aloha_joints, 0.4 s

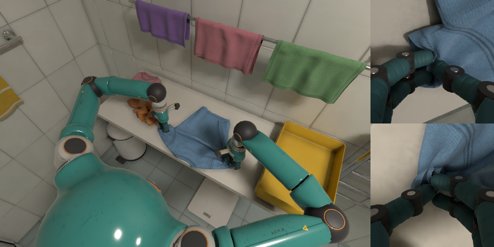R joints 103 71 -64 119 -84 87 -163, 454 -158 892, 4 9 -100, 57 82 9, 0, tips 0 -6 143, 12 7 145, -12 7 145. L joints 95 67 -53 123 -89 100 -45, 435 169 890, 6 1 -100, -54 -84 -4, 0, tips 0 7 144, 12 -7 145, -12 -7 146. Torso joints 383. Base. Camera 35 -258 1667, 48 37 -79, 58 -81 -2
[1.652, 1.170, -0.917, 2.155, -1.562, 1.739, -0.786, 0.00, 0.000, 0.007, 0.144, 0.012, -0.007, 0.145, -0.012, -0.007, 0.146, 1.804, 1.246, -1.122, 2.084, -1.470, 1.521, -2.848, 0.00, 0.000, -0.006, 0.143, 0.012, 0.007, 0.145, -0.012, 0.007, 0.145, 0.383, 0.000, 0.000, 0.000]

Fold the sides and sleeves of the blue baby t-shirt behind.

[1.658, 1.159, -0.927, 2.141, -1.559, 1.752, -0.788, 0.00, 0.000, 0.008, 0.144, 0.012, -0.008, 0.146, -0.012, -0.008, 0.146, 1.808, 1.234, -1.131, 2.077, -1.475, 1.535, -2.843, 0.00, 0.000, -0.004, 0.142, 0.012, 0.005, 0.144, -0.012, 0.005, 0.144, 0.383, 0.000, 0.000, 0.000]
